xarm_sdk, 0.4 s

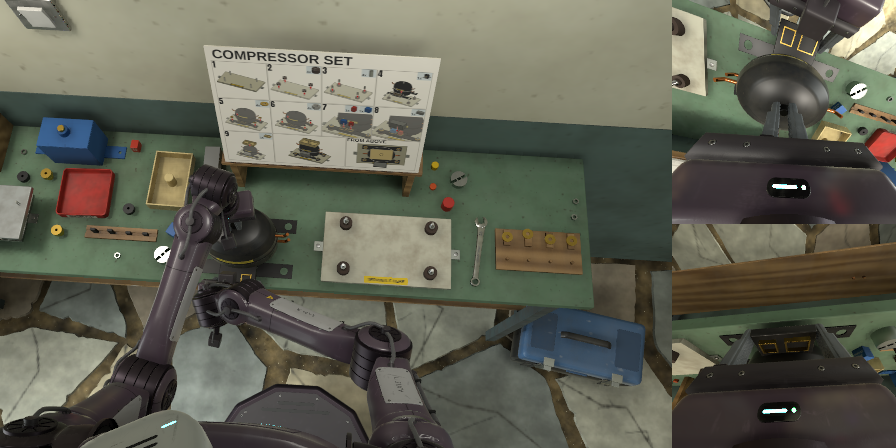R 432 114 33, 42 -3 -91, 3 100 -1, 87. L 532 112 157, -1 0 -100, -21 98 0, 11. Base. Camera 147 -127 1339, 32 2 -95, 6 -100 0
right.set_servo_cartesian([431.7, 113.6, 33.3, -179.1, 24.9, 178.5])
right.set_gripper_position(670)
left.set_servo_cartesian([532.3, 112.1, 157.2, 180.0, -0.4, -168.1])
left.set_gripper_position(88)
base.move(0.0, 0.0, 0.0)

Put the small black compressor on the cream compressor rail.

right.set_servo_cartesian([432.3, 116.2, 33.1, -180.0, 24.9, 177.4])
right.set_gripper_position(789)
left.set_servo_cartesian([534.4, 115.3, 156.5, 180.0, 0.0, -168.0])
left.set_gripper_position(204)
base.move(0.1, 0.2, 0.0)
